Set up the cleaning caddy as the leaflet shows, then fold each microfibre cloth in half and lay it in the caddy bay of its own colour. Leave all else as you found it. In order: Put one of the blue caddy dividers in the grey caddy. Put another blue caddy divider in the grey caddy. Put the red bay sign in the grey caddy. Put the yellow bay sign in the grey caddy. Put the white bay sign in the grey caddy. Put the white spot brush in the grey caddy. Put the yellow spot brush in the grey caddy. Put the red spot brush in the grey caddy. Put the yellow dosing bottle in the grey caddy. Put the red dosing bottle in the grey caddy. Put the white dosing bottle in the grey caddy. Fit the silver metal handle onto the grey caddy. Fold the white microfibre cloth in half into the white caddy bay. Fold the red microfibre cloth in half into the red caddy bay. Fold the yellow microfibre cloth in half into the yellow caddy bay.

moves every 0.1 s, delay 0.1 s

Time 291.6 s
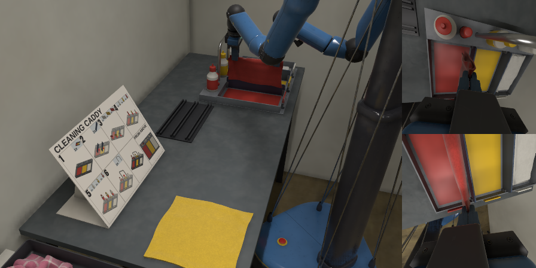C534 R585674654506597522533478592005e652638609 L539673670506597522532477592007e565630584

hold
hold
hold
hold
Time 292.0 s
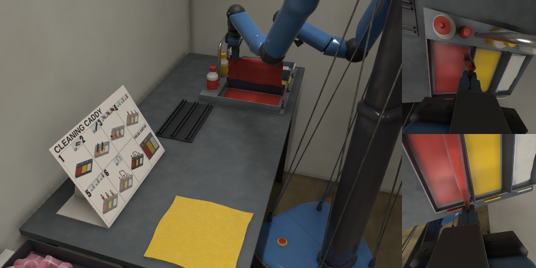C534 R585674655506597521533478592005e652638609 L539673671506597522532477592007e565630584

hold
hold
hold
R501499504 L501500503
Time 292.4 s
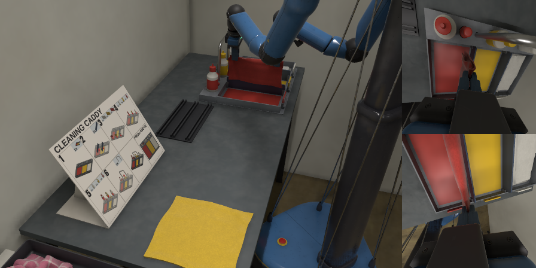C534 R585674655506597522533478592005e652638609 L539673670506597522532477592007e565630584

R502499507 L502500507
R503499510 L503500511
R503499513501500499500 L503501513501500499500
R504500515 L504501515
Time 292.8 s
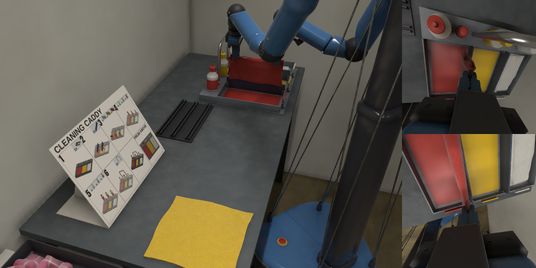C534 R586674658506597522533478592005e652638610 L540673674506597522532477592007e564629587

R505500516501500499500 L504500516501500499500
R505499516 L505500516
R505499516501500499500 L505499516501500499500
R505500516 L505500516
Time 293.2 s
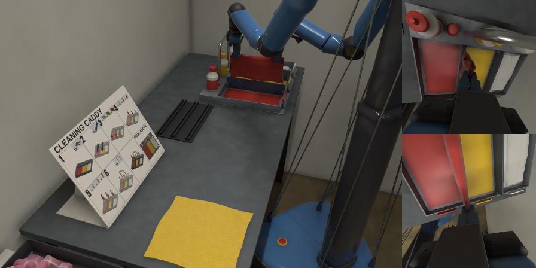C534 R588674665507597522533477592005e651637612 L542674681508597523532476592007e564626592

R505501515501500499500 L505503515
R504505513 L504506514501500499500
R504509512501500499500 L504510512
R503513509 L503512509
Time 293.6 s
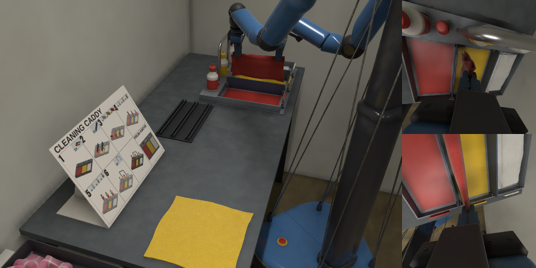C534 R591676673509597523532475591005e650637615 L544677688509597523531475592007e563621598

R501515505502500499500 L502514504502500499500
R500515499 L500515500
R499514494 L498515495
R497512490501500500500 L497512491501500500500
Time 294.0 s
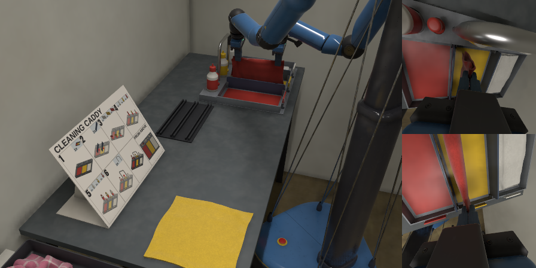C534 R591683673510597524532474591005e651637614 L544684689510596524531474591007e563621598

R496510488 L496509488
R496509487501500500500 L496508487501500500500
R495509486501500500500 L496508487
R496509486 L495508486501500500500
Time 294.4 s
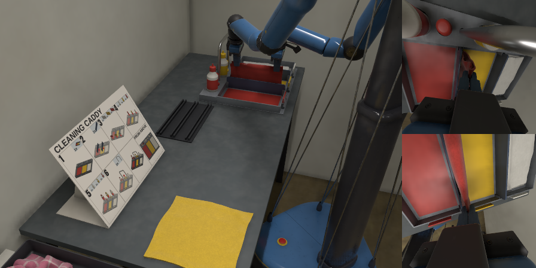C534 R589687668510596525532473591005e651637612 L543687684510596525531473591007e563624595

R496509486501500500500 L495509486
R495509486 L496509486501500499500
R495508486501500500500 L496509486
R496508487 L495509487501500500500
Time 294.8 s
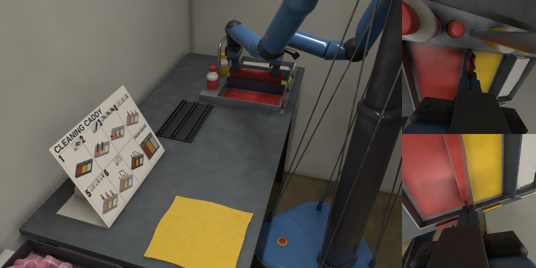C534 R587691662510596526532472590005e652638610 L541691678510596526531472591007e563628589

R497508487 L495510487501500500500
R497508487501500500500 L496510487
R496509487 L496510486501500500500
R496509487 L495509487
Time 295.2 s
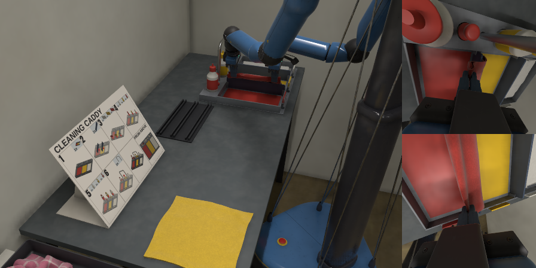C534 R585696655510596527532471590005e652638608 L538696671510596527531471590007e564631582

R495509487 L495509487501500500500
R496510487501500499500 L495510487
R496510487 L495511487
R496510487 L496510488501500499500
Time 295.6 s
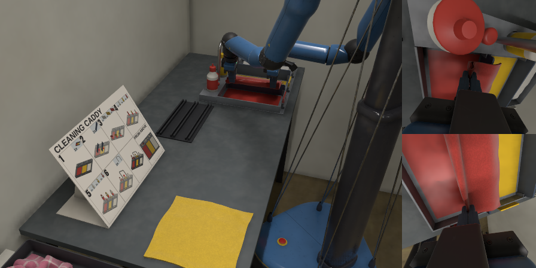C534 R583700650511595528532470590005e652638607 L536701665510595528531470590007e564633578

R496510487 L496510487
R496510486 L495510487
R496511486 L496510488
R496511487501500500500 L496510487
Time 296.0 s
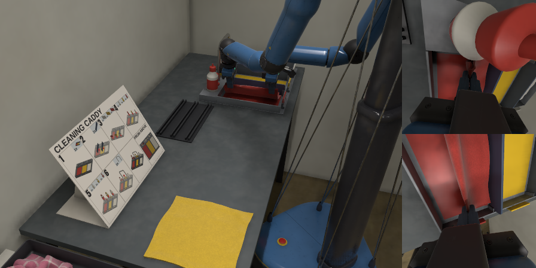C534 R581704644511595528532470590005e651638606 L534705661511595529531469590007e564634575

R496510488 L496510487501500500500
R496511489 L497510489
R496512489 L497511489
R496511490 L496511490
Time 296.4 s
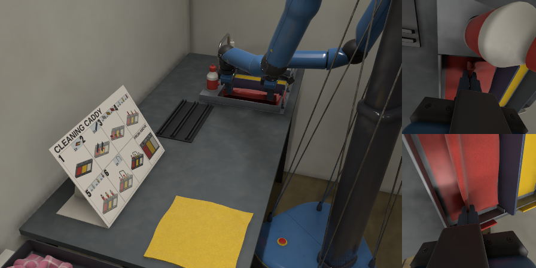C534 R579710639511595529532469590005e649638605 L533710655511595529531469590007e565636571

R497510491 L496510492
R498507494 L498507494
R499504496 L499504496
R500502498
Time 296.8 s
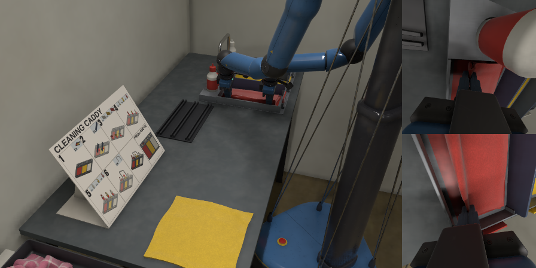C534 R578714636511595529532469590005e647637604 L531714652511595529531468590007e565636569

L500500499
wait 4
R500500500500500500514 L500500500500500500509
R500500500500500500511
hold
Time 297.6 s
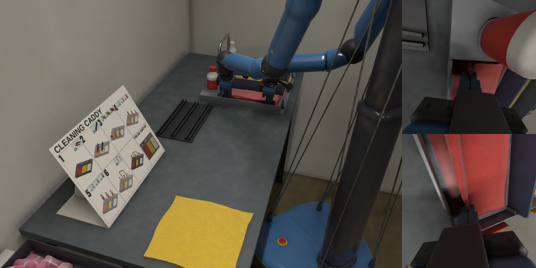C534 R578714636511595529532469590005e647637604 L531714652511595529531469590007e565636569

hold
hold
hold
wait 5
R500497498 L500497498
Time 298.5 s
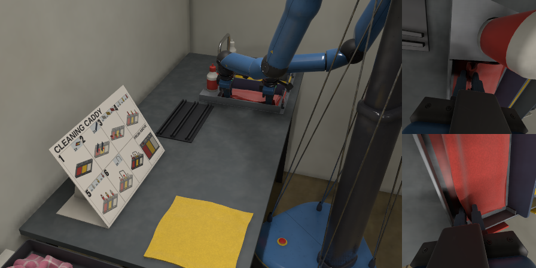C534 R578714636511595529532469590016e647637604 L531714652511595529531469590016e565636569

R499494496 L500494497
R498490495 L499491495
R498487493 L497488493
R498485492499500500500 L497485492499500501500
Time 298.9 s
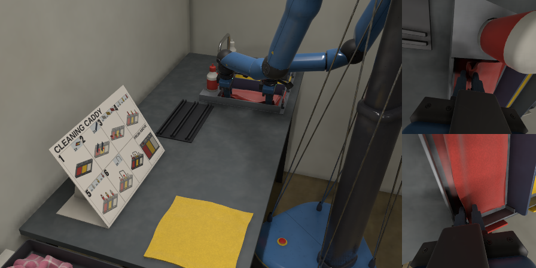C534 R577712634511595529532469590016e648637604 L531712650511595529531469590016e566637567

R498484492497500500500 L498484491497500501500
R498484493496500501500 L498484491496500501500
R499484494495500502500 L498484493495500502500
R500483496495500502500 L499483495495500502500
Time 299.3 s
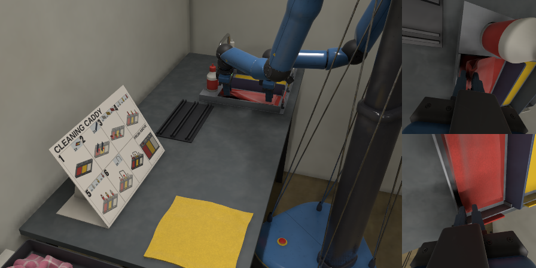C534 R576705631510596525532473591016e649638603 L530705646510596526531472591016e567638565

R501482497495500501500 L501481497495500501500
R502482498496500501500 L502481498495500501500
R502482498496500501500 L502482499496500501500
R502482498496500501500 L502482499496500501500
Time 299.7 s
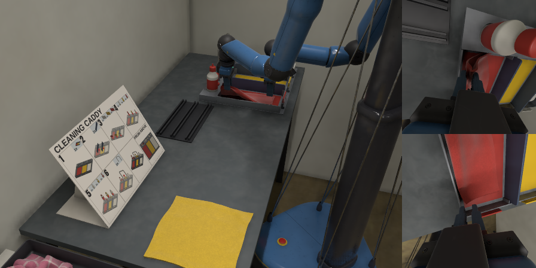C534 R577697629507598518532480593016e651638603 L530697645507598519532480593016e567638566

R501482499496500501500 L503482498496500501500
R501483499496500501500 L503483498496500501500
R501485499497500501500 L502485499496500501500
R502488499498500501500 L501488499497500501500
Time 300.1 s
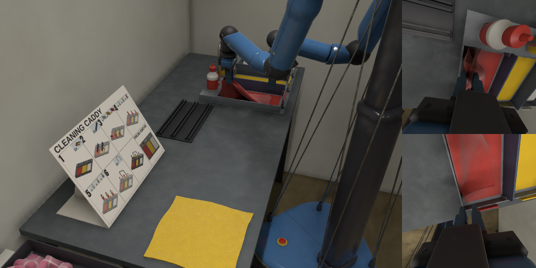C534 R577689629505599512533487594016e652638604 L531689644506599513532486594016e567637567

R502492499 L501492500
R501495500499500500500 L501496500
R500498500 L500498500
hold
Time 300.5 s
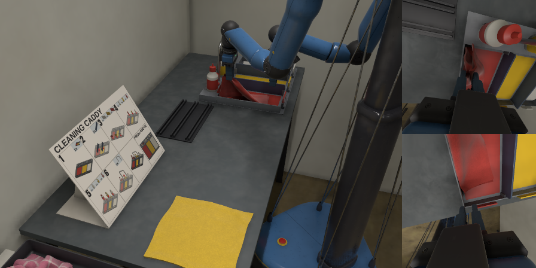C534 R578685629504599510533490594016e652638604 L531685644505599510532489594016e567637568

hold
hold
hold
hold
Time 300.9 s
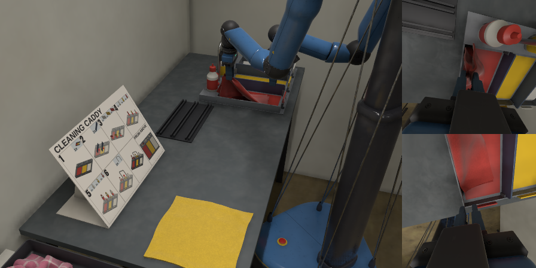C534 R578685628504599510533489594016e652638604 L531685644505599510532489594016e567637568

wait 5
R500500500500500500528 L500499500500500500492
L500499500500500500492
L500500500500500500492
hold
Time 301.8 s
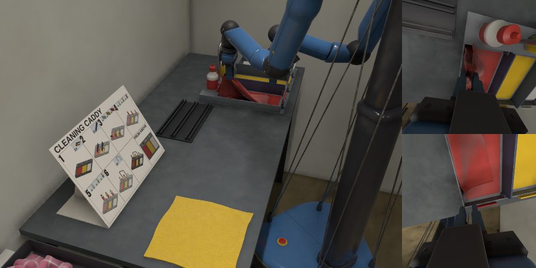C534 R578685629504599510533489594028e652638604 L531685644505599510532489594010e567637569

hold
hold
hold
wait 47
R500500500500497500495 L501500500499500500500
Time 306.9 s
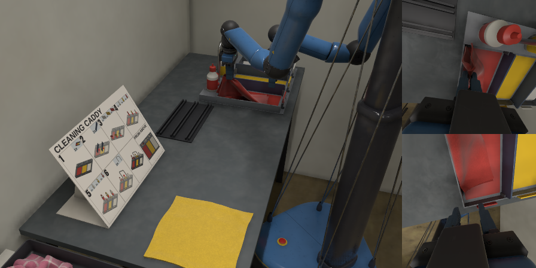C534 R578685629504599510533489594044e652638604 L531685644505599510532489594008e567637569

R500501500500494500500 L501501500
R500503500499490500500 L501502501499499499500
R499503501499486500505 L501503501499498498500
R499503501499485500500 L501503501499498498500
